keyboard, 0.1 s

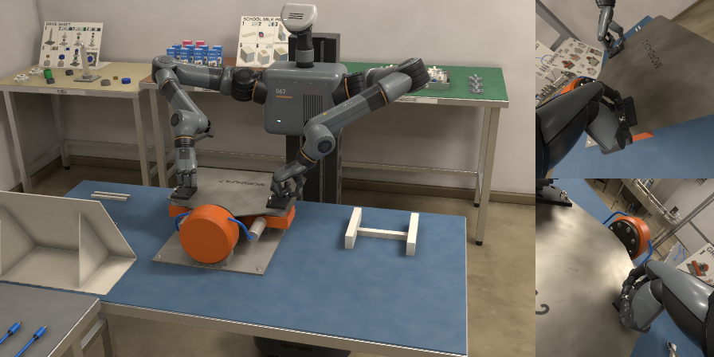R -269 872 1843, -1 100 2, 6 2 -100, 1, tips 16 32 107, 25 55 108, 6 45 63, -14 43 56. L 31 872 1762, 0 100 -1, 100 0 1, 1, tips 17 -33 107, 25 -55 108, 6 -45 63, -13 -42 57. Base. Camera 990, -1 41 91, 100 3 0

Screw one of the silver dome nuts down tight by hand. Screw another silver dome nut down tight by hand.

R> w1 e6 x1 thumb 0 -2 0 index 0 1 1 L> a1 w1 e9 x1
